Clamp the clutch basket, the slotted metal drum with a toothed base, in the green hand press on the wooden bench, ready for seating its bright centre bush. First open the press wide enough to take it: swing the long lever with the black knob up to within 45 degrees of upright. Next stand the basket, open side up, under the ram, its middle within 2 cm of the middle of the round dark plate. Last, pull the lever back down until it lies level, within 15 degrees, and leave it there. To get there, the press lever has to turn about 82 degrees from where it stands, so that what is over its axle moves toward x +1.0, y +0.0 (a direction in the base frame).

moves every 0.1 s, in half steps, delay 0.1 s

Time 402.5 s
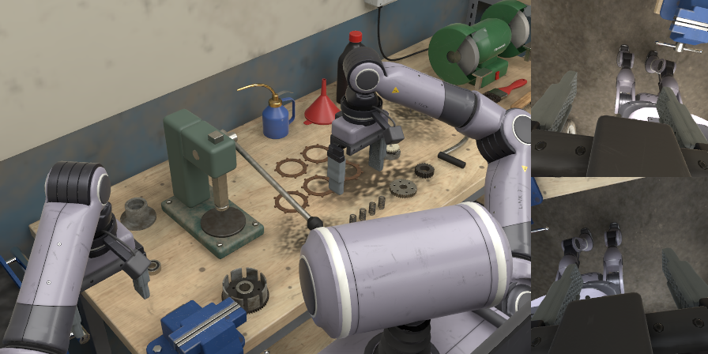C536 R537676484500600500576500565094e601655482 L442670403500600500576500565094e437649339

hold
R499504502502500501500
R496508503503500504500e508498497
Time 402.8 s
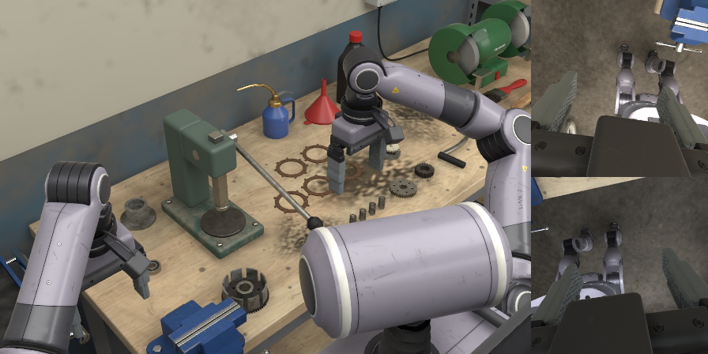C536 R537676484500600500576500565094e601655482 L442670403500600500576500565094e437649339

R494518508508500506500e518498495
R491530514513500510500e525504499
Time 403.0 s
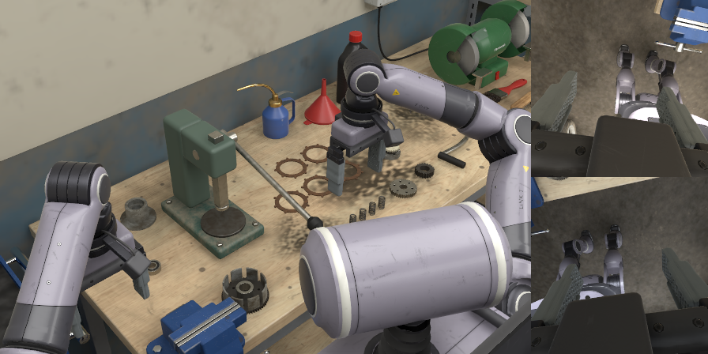C536 R537678485498600502576500565094e602654482 L442670403500600500576500565094e437649339

R488544521517500515500e531518504
R486554524522500519468
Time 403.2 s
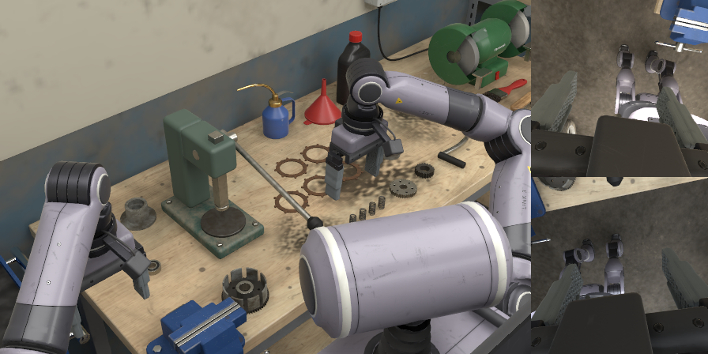C536 R536680486495600506576500565094e605655482 L442670403500600500576500565094e437649339

R483556527524500520500
R481554526524500520500
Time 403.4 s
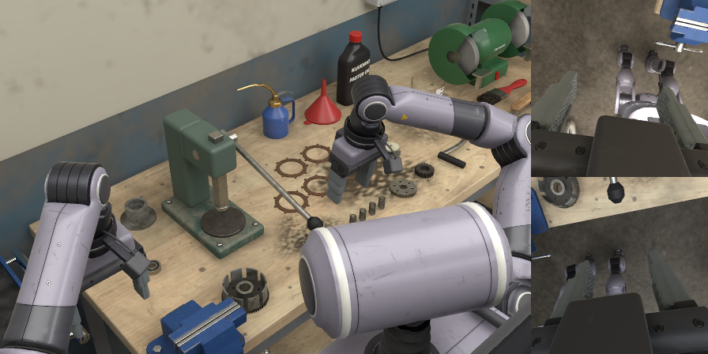C536 R534688489486598517576500565062e609658483 L442670403500600500576500565094e437649339

R482556529525500523500
R485556531525500523500
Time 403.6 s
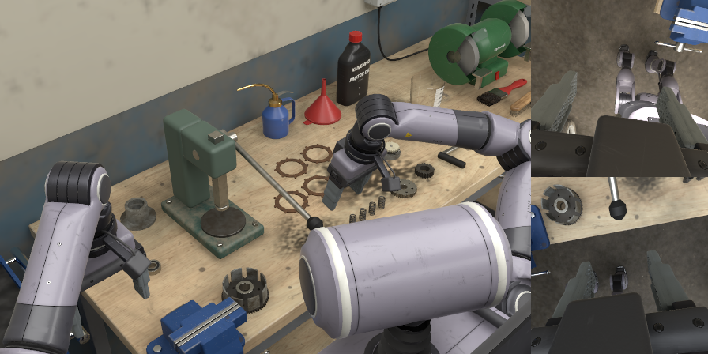C536 R532694492479594526576500565062e612662484 L442670403500600500576500565094e437649339

R484554530526500521500
R481550526526500521500e523528502
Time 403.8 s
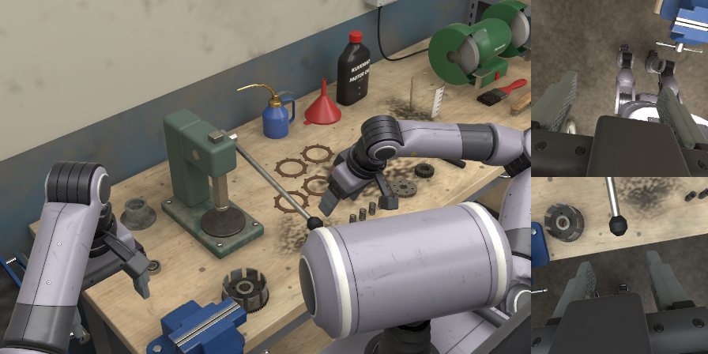C536 R530700496471589535576500565062e616666485 L442670403500600500576500565094e437649339

R479550526524500520500
R478552527522500519500
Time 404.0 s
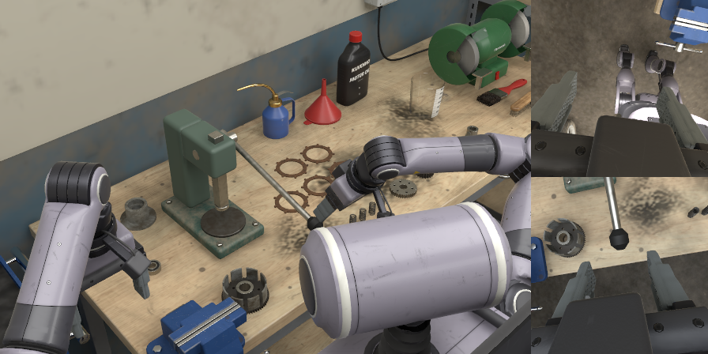C536 R528705498466584541576500565062e618669485 L442670403500600500576500565094e437649339

R477560531519500516500
R472564536516500514500
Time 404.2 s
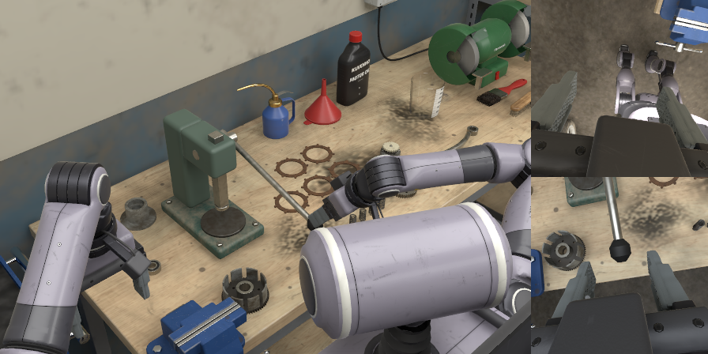C536 R525712502458576550576500564062e619673486 L442670403500600500576500565094e437649339

R470560535514500513500
R475554530515500511500
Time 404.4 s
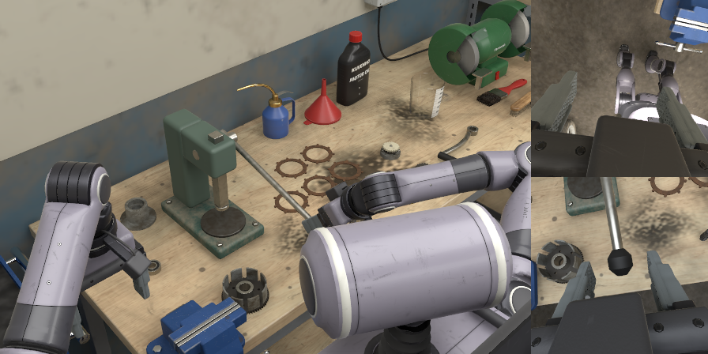C536 R522720506455571554576500564062e618676488 L442670403500600500576500565094e437649339

R481540522511500510500
R488526516506500505460
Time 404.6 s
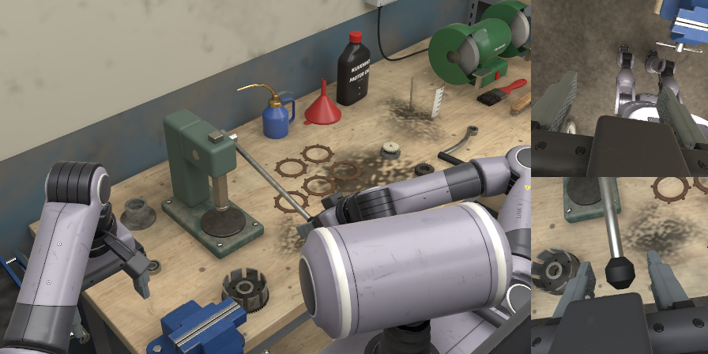C536 R519725509452567557576500565062e617679489 L442670403500600500576500565094e437649339

R493514510504500502460
R497506505502500501460
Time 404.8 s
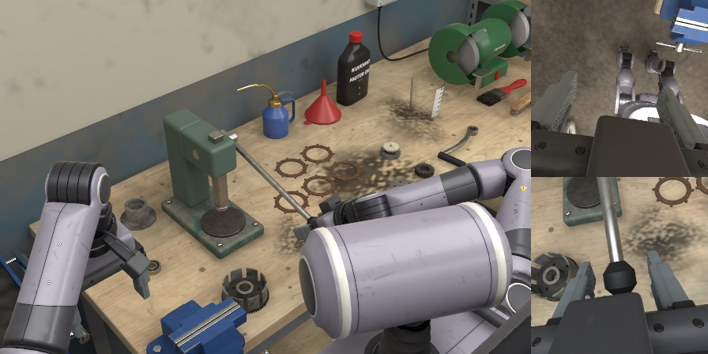C536 R518727510451565558576500565062e616681490 L442670403500600500576500565094e437649339

R498502504
R499500502500500500460
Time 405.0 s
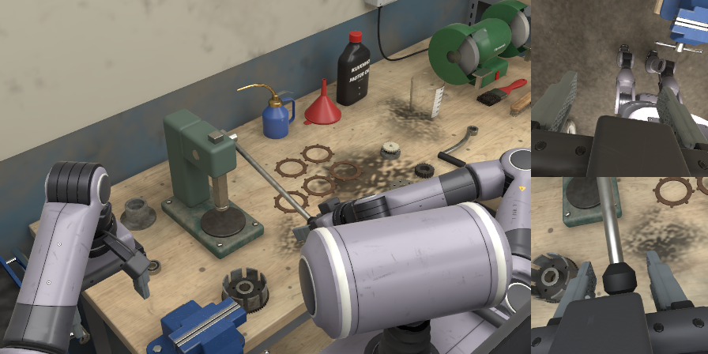C536 R518728511451564558576500565044e615681490 L442670403500600500576500565094e437649339

R502500501500500500484
hold
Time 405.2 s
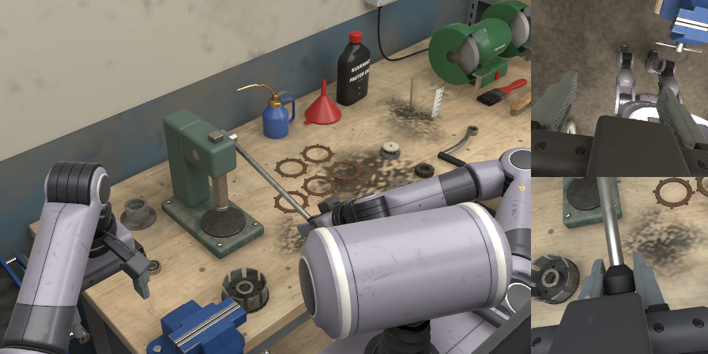C536 R518728511450564559576500565032e615681490 L442670403500600500576500565094e437649339

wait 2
R503494499500500500500e501490498
R504482497502500501500
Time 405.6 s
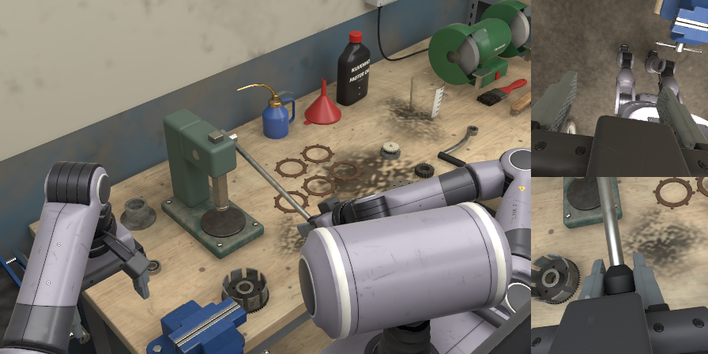C536 R518728511450564559576500565032e615681490 L442670403500600500576500565094e437649339

R507458494504500502500
R510432494506500505500
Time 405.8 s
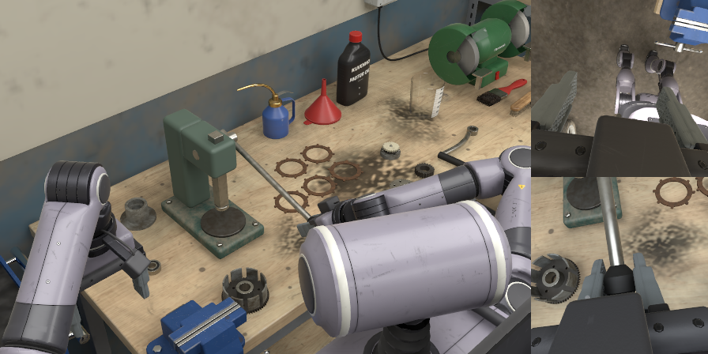C536 R518727511451564558576500565032e615680490 L442670403500600500576500565094e437649339

R512408494509500509500
R510396498512502508500
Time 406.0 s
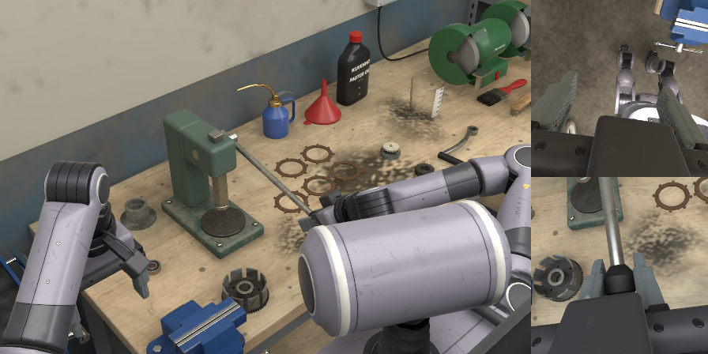C536 R518723510450564558576500565032e617679489 L442671403500600500576500565094e437649339

R505388504512502508500
R498388510512502508500e502466486
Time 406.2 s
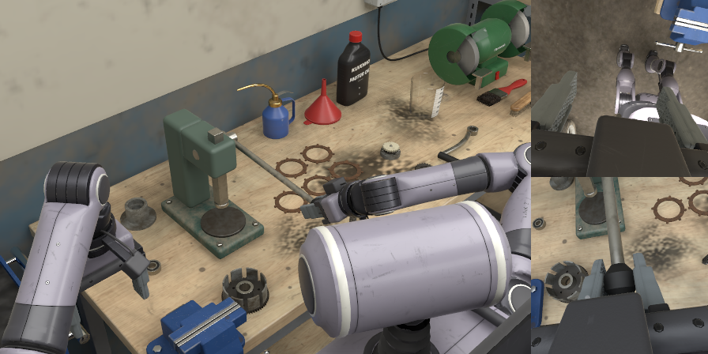C536 R519710509448560561576500565032e619677488 L442670403500600500576500565094e437649339

R490392517511502510500e494464488
R482396525511500510500e487468494
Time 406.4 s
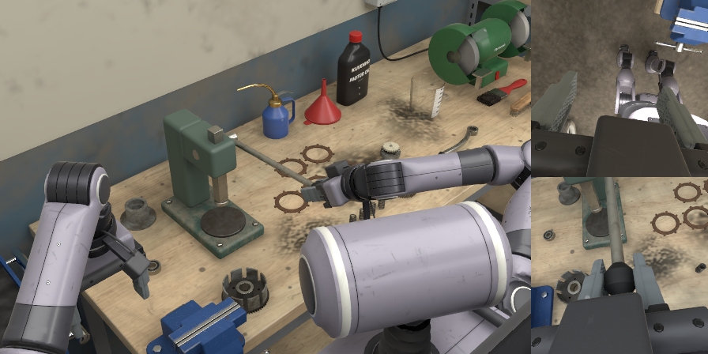C536 R519699509447557563576500565032e619673486 L442670403500600500576500565094e437649339

R474400532511500510500e479468497
R467406537512500508500e473468496
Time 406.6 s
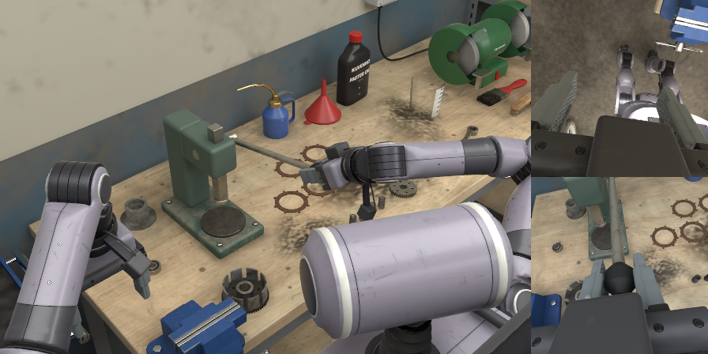C536 R518688510445554564576500565032e618670485 L442670402500600500576500565094e437649339

R465408546512502508500
R462410553509500509500
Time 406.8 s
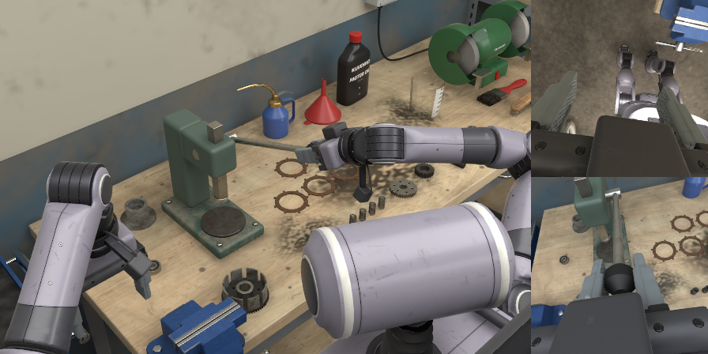C536 R516677513444550566576500565032e616666485 L442670402500600500576500565094e437649339

R459412558509500509500
R455418563512500508500
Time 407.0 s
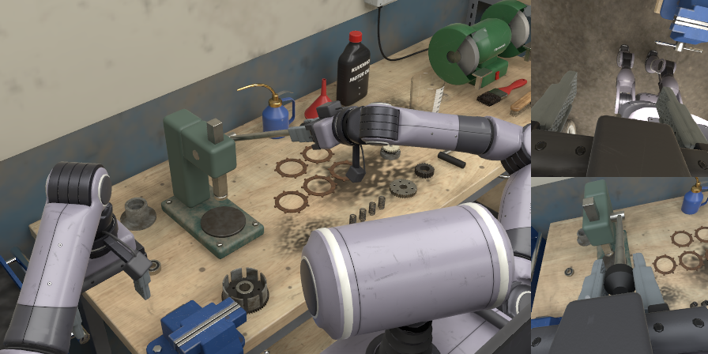C536 R513670516443547567576500565032e612663484 L442670402500600500576500565094e437649339

R451424565510500507500
R447428570509500509500
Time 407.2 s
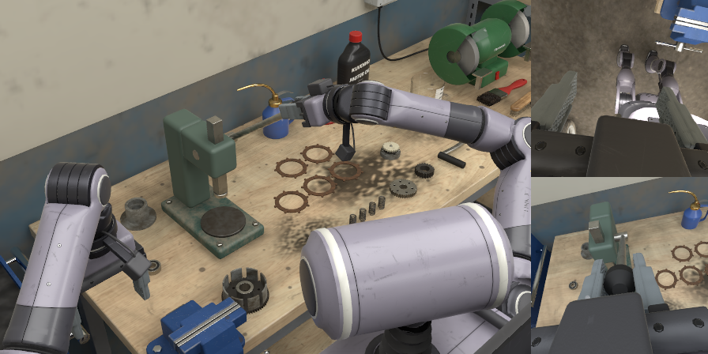C536 R508658523441542569576500565032e607660484 L442670402500600500576500565094e437649339

R443438573509500509500e435478496
R443450570510500507500
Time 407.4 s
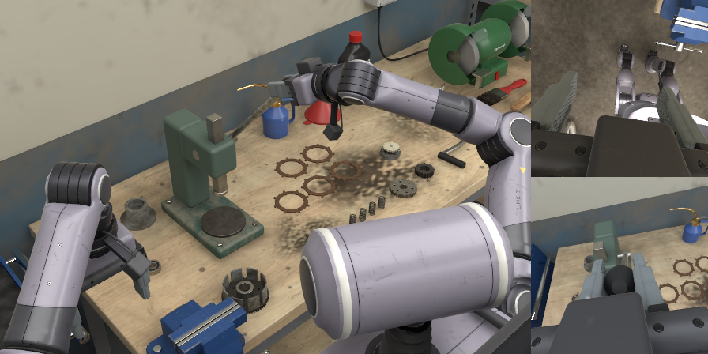C536 R502649529441539570576500565032e601657484 L442670402500600500576500565094e437649339

R450464563508500506500
R457478553508500506530
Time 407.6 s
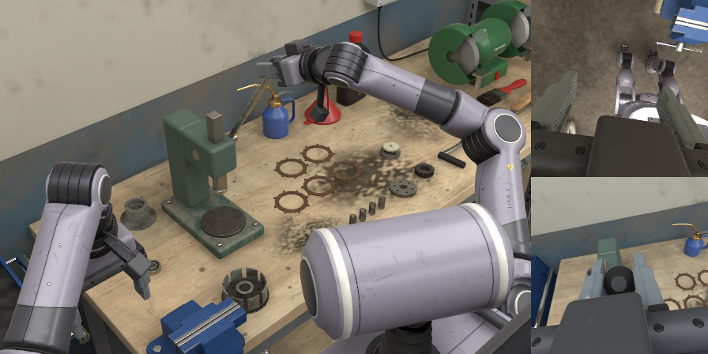C536 R498644534440536571576500564032e593655483 L442670402500600500576500565094e437649339

R468488540
R477496529
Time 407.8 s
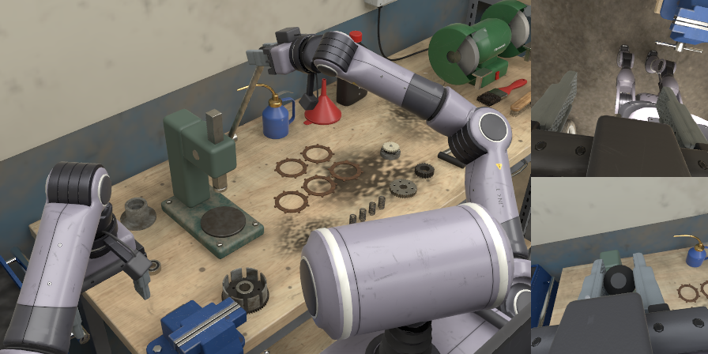C536 R493639540439532572576500565032e588654483 L442670402500600500576500565094e437649339

R484500519
hold
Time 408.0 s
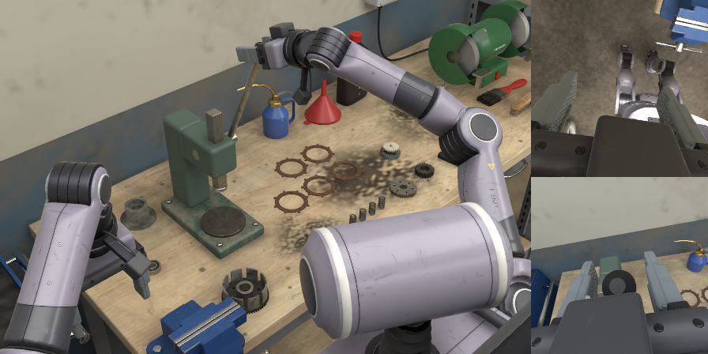C536 R490639544439532572576499565062e584654483 L442670403500600500576500565094e437649339

R504496497501500503500
hold
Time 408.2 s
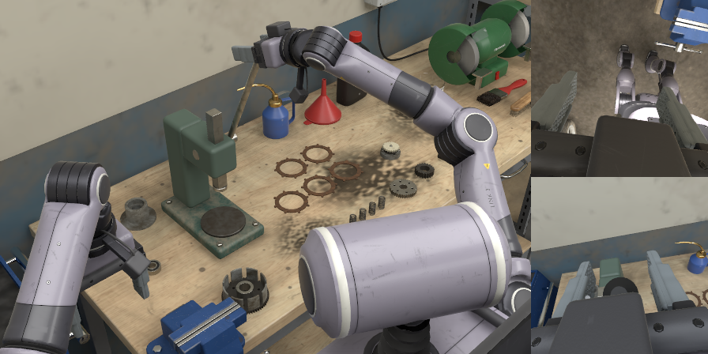C536 R489638544439532572576499565062e583654483 L442671403500600500576500565094e437649339

hold
hold
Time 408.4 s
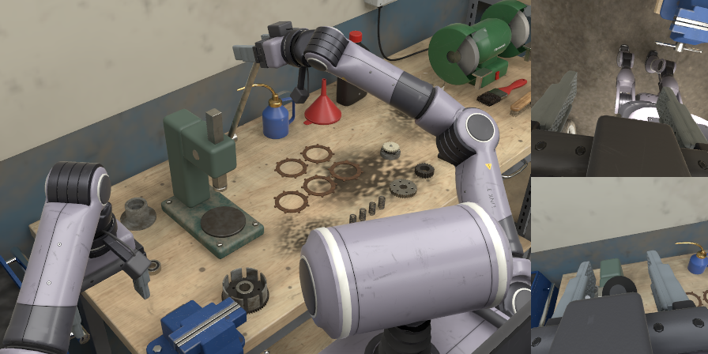C536 R490638544438531573576500565062e584654483 L442670403500600500576500565094e437649339

hold
R505504494
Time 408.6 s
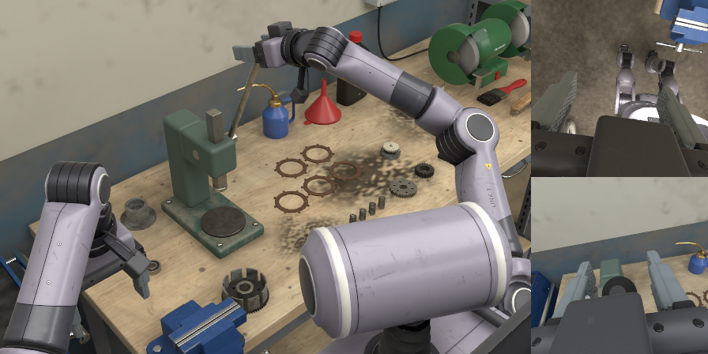C536 R490638544438531573576500565062e584654483 L442670403500600500576500565094e437649339

R511510485
R522516473
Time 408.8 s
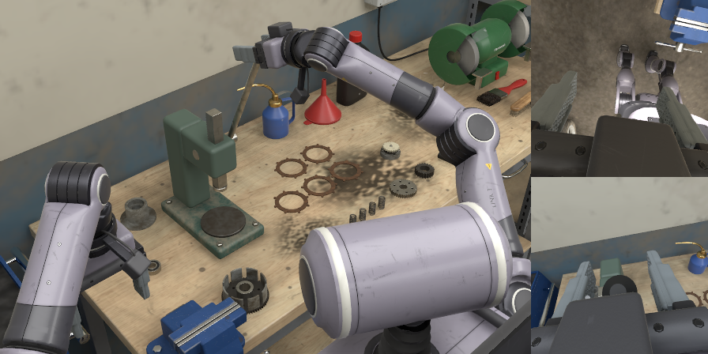C536 R490639544438531572576500565062e585654483 L442670403500600500576500565094e437649339

R531526462
R536544448
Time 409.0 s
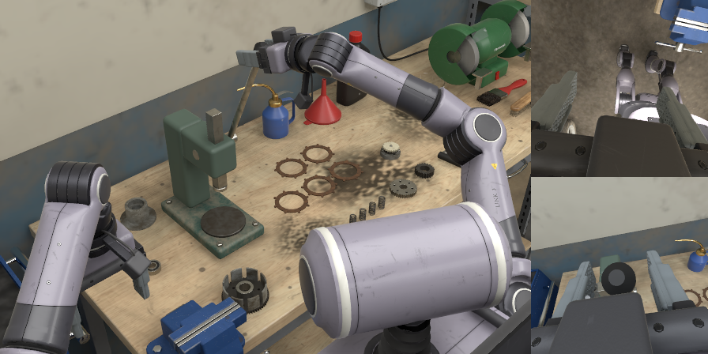C536 R492640541438531573576500565062e589655484 L442670403500600500576500565094e437649339

R534560441
R520574443495500496500
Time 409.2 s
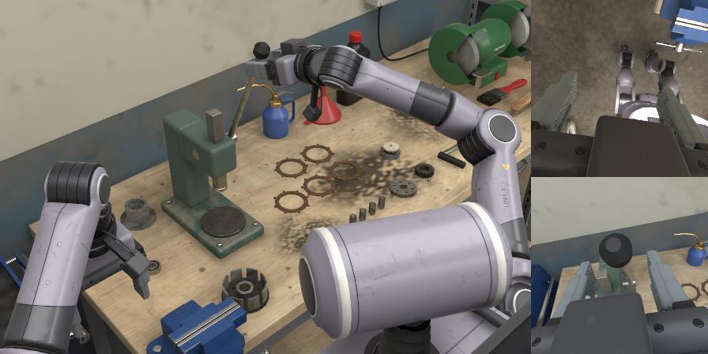C536 R496645535438531573576500565062e596656484 L442670403500600500576500565094e437649339

R505586447489500490500
R494594453487500490500e503506504
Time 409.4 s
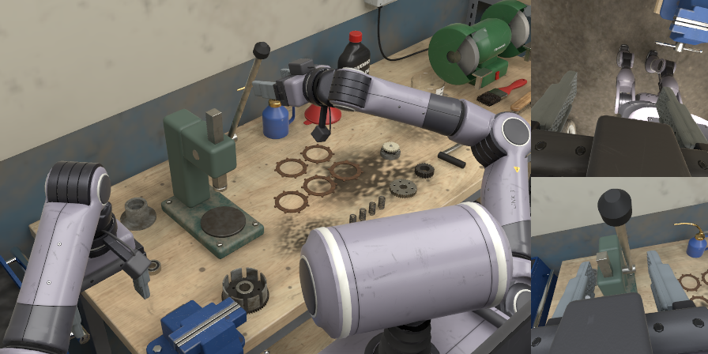C536 R499653529439532572576500565062e601659485 L442670403500600500576500565094e437649339

R487596456489500490483
R487596456489500490500
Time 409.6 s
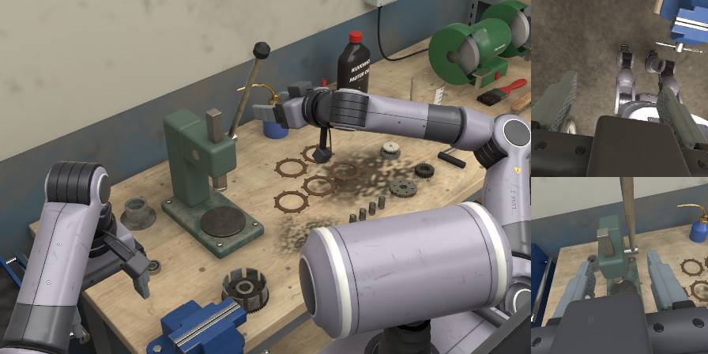C536 R499663523440538571576500565062e602660486 L442670403500600500576500565094e437649339

R485598457489500490500
R483600457491500491500
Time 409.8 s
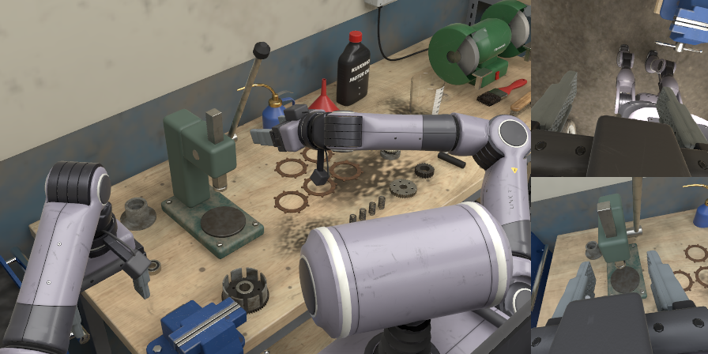C536 R497674518442542569576500565062e600661487 L442670403500600500576500565094e437649339

R483600457491500491500
R483598457489500490500e467510509
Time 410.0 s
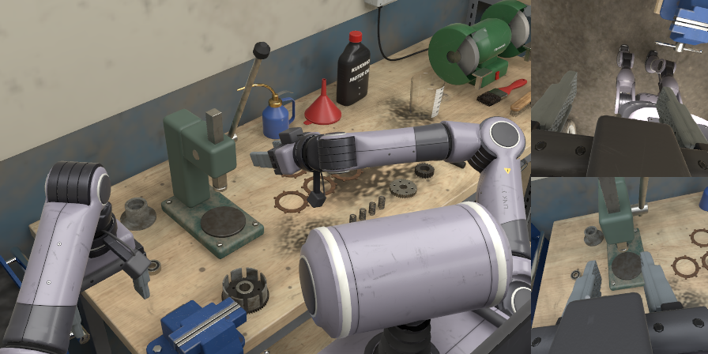C536 R495685513443547568576500564045e598663488 L442670403500600500576500565094e437649339

R485594457488500492500e463510507
R487592456490500493500e463516507
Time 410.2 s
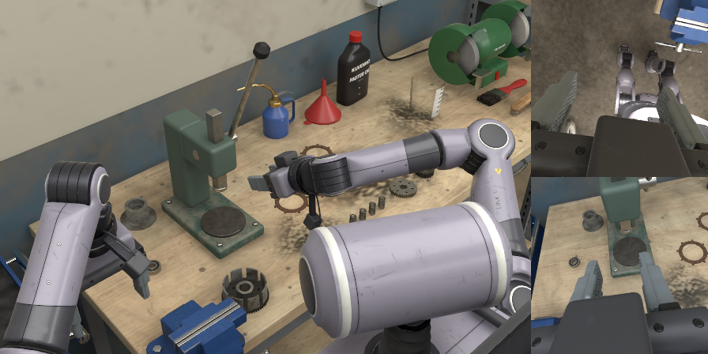C536 R493696509445551566576500564045e594664489 L442670403500600500576500565094e437649339

R492594456491500491500
R491590458489500490500
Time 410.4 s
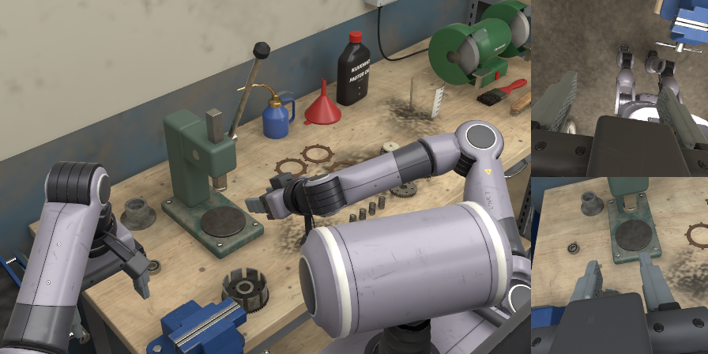C536 R492706504446555564577500564045e590666490 L442670403500600500576500565094e437649339

R489588457489500490500
R487590456491500491500
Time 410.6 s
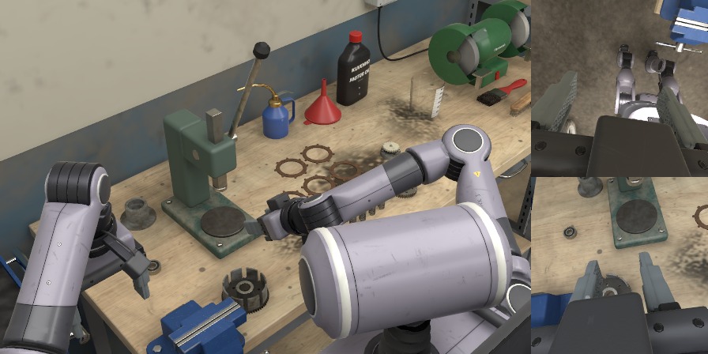C536 R491716499449560562577500564045e585669491 L442670403500600500576500565094e437649339

R487588458490498493500
R488578464490498493500
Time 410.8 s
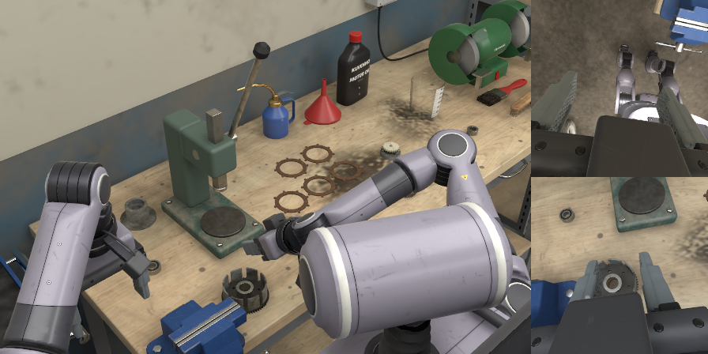C536 R490726494451563560577499564045e579672491 L442670403500600500576500565094e437649339

R490562471494500495500
R492544479495500496500
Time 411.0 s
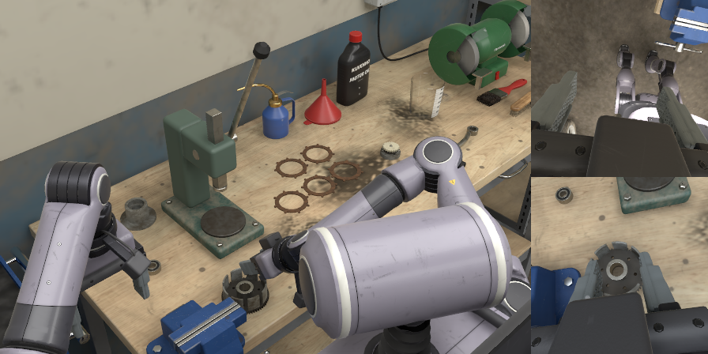C536 R488735490452567557576500565045e575676492 L442670403500600500576500565094e437649339

R497528488
R501512494498500499500
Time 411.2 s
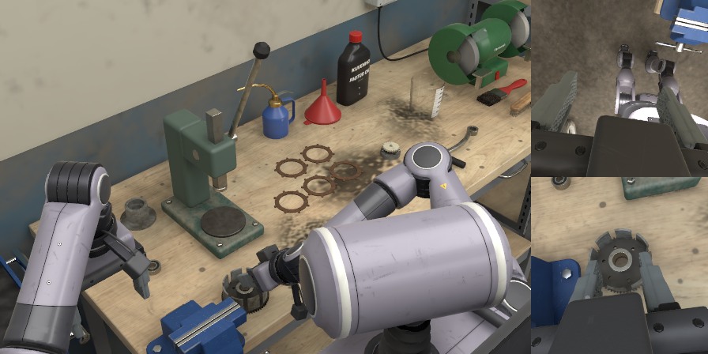C536 R488740488453568556576500564045e571678491 L442670403500600500576500565094e437649339

hold
hold
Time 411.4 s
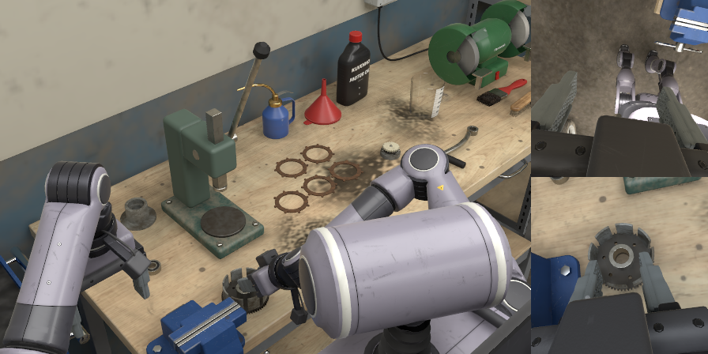C536 R487742487454569555576500564045e571679492 L442670403500600500576500565094e437649339

hold
R495506506
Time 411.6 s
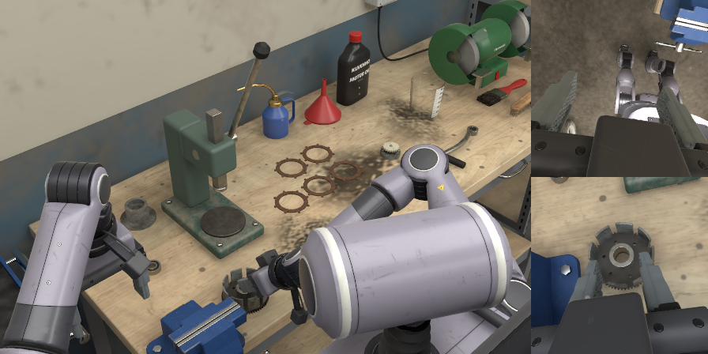C536 R487742487454569555576500564045e571679492 L442670403500600500576500565094e437649339

R490514513
R484524519
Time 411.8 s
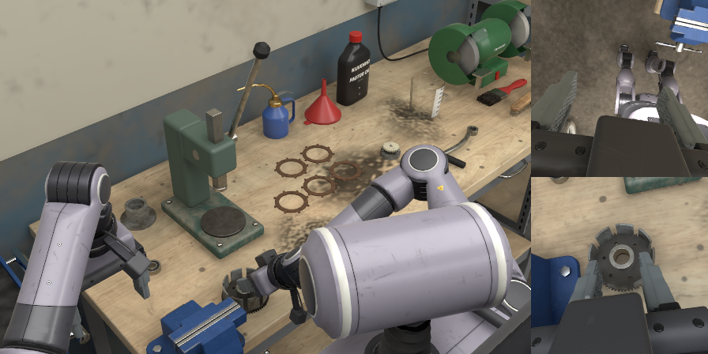C536 R487743488454569555576500565045e570679492 L442670403500600500576500565094e437649339

R479528526
R480528524
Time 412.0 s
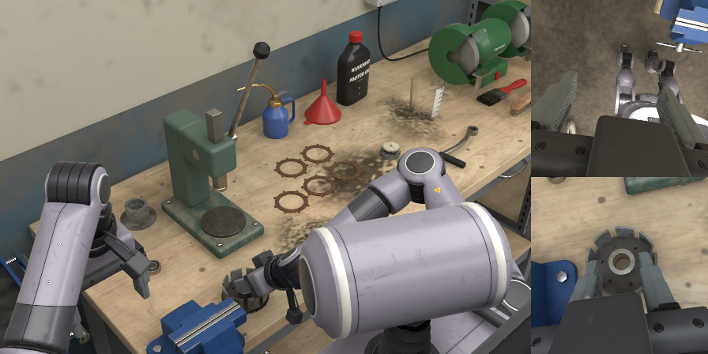C536 R485746490454569555576500564045e569681492 L442670403500600500576500565094e437649339

R483526516e487510498
R488522512
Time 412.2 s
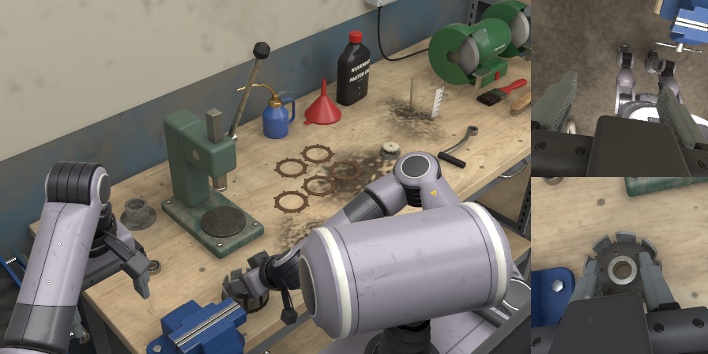C536 R483749493454569555576500564045e568683492 L442670403500600500576500565094e437649339

R489520510
R492518507
